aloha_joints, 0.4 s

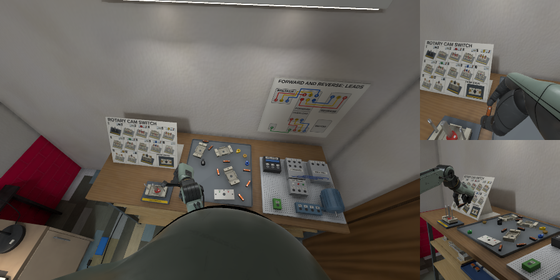R joints -29 -15 116 6 -53 39, 446 274 137, 1 54 -84, 100 -1 1, 15, tips 20 32 148, 21 78 150, 9 54 76, -13 51 68. Torso joints 844. Base. Camera 103 16 953, 60 13 -79, 21 -98 0
[-0.506, -0.258, 2.017, 0.102, -0.922, 0.682, 0.13, 0.020, 0.032, 0.148, 0.021, 0.078, 0.150, 0.009, 0.054, 0.076, -0.013, 0.051, 0.068, 0.844, 0.000, 0.000, 0.000]

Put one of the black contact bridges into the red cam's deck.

[-0.637, -0.240, 2.002, 0.053, -0.924, 0.754, 0.00, 0.021, 0.042, 0.146, 0.022, 0.070, 0.148, 0.008, 0.054, 0.076, -0.014, 0.051, 0.067, 0.844, 0.000, 0.000, 0.000]
